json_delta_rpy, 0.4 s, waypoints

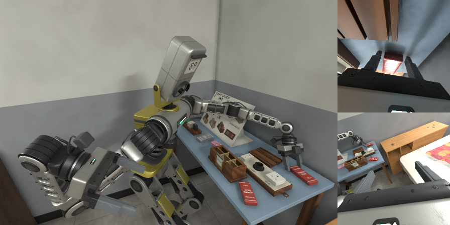R 179 -434 339, 80 38 -46, 46 -88 6, 110. L 637 234 18, 27 -35 -90, 79 62 0, 64. Base. Camera 382 -630 628, -44 81 -38, 89 46 -5

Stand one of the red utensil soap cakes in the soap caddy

{"right": {"position": {"x": -0.3, "y": -0.2, "z": 0.0}}, "left": {"position": {"x": 0.1, "y": 0.0, "z": 6.0}, "grip": 0.33}, "base": {"forward": -0.3, "left": 0.0, "turn_left": 0.0}}
